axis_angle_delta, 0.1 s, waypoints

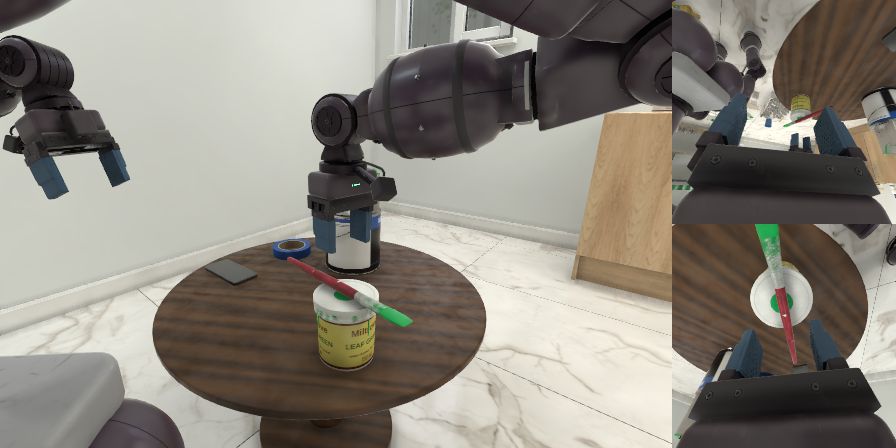R 436 -321 634, 0 1 -100, -60 80 1, 60. L 469 63 724, -14 -31 -94, 91 -43 0, 84. Camera -69 -290 816, 95 -4 -30, -4 -100 -2

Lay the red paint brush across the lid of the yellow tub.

right position: 0.1 0.0 0.4; rotation: -0.19 0.28 0.94 0.9
left position: 0.0 -0.1 0.0; rotation: -0.14 0.16 0.98 0.3
